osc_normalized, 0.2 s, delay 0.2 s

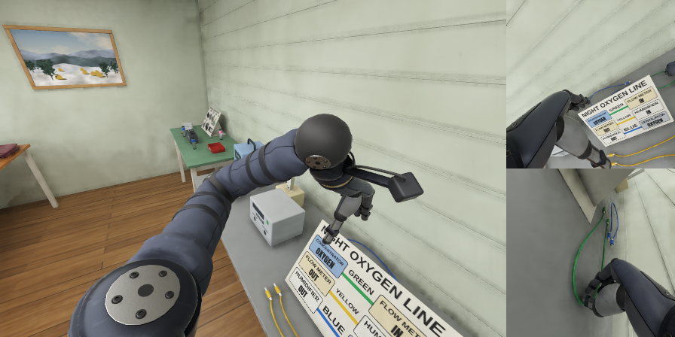R 667 -197 15, 44 -15 -88, 32 95 0, 0, tips 15 38 124, 16 56 126, 7 44 74, -10 41 66, -22 39 59. L 430 218 504, 0 0 -100, -100 0 0, 96, tips 15 12 123, 21 -106 124, 4 -106 125, -13 -107 122, -28 -104 102. Base. Head 55 28. Camera 102 75 796, 51 72 -47, 82 -57 0

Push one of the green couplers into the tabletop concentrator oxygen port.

[-0.004, -0.023, -0.001, 0.000, 0.000, 0.000, 1.00, 0.000, 0.000, 0.000, 0.000, 0.000, 0.000, 0.000, 0.000, 0.000, 0.000, 0.000, 0.000, 0.000, 0.000, 0.000, 0.000, 0.000, 0.000, 0.000, 0.000, 0.000, -1.00, 0.000, 0.000, 0.000, 0.000, 0.000, 0.000, 0.000, 0.000, 0.000, 0.000, 0.000, 0.000, 0.000, 0.000, 0.000, 0.000, 0.000, 0.000, 0.000, 0.000]
